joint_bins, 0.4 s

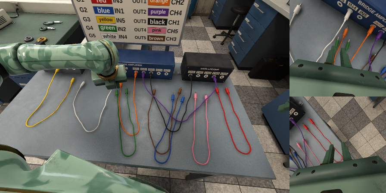R joints 121 69 -111 125 106 -94 99, 464 -319 153, 33 -8 -94, -23 -97 0, 23. L joints 80 57 -80 130 99 -118 140, 438 260 78, 30 17 -94, 50 -86 0, 17. Torso joints 305. Base. Head 19 53. Camera 149 24 472, 57 20 -80, 33 -94 0

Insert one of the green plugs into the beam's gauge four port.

128 128 128 128 128 128 128 52 103 126 126 114 91 152 107 40 128 128 128 128 128 128
